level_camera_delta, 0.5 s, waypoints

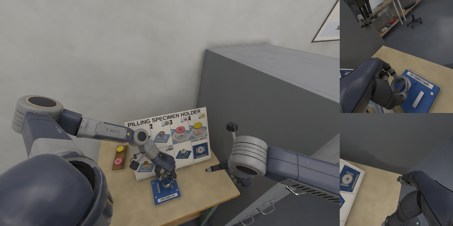R 197 471 233, -40 89 24, 92 39 9, 96, tips 15 -12 123, 21 106 124, 4 106 125, -13 107 122, -28 104 102. L -15 585 257, 4 98 -19, -97 8 21, 25, tips 17 -20 124, 15 -74 125, 6 -45 62, -10 -43 56, -22 -42 51. Base. Camera 653, 0 62 78, 100 0 0

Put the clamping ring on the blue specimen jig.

R500500500 L499522497501514506485t501484497i502517497m500500500r500500500l501500500 B500500500
